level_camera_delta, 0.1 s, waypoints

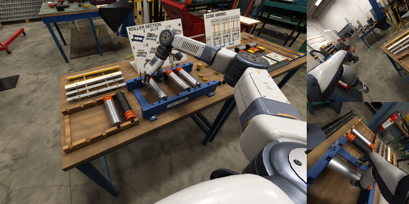R 8 433 549, 12 99 7, -89 14 -44, 53, tips 15 12 124, 24 81 126, 6 81 126, -10 40 66, -21 39 60. L -530 164 89, -19 91 38, 41 42 -81, 96, tips 15 12 123, 21 -106 124, 4 -106 125, -13 -107 122, -28 -104 102. Base. Camera 538, 0 72 69, 100 0 0

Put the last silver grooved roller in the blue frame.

R474421487499499499499t500500500i500500500m500500500r500500500l501500499 L501500500500500500500 B500500500
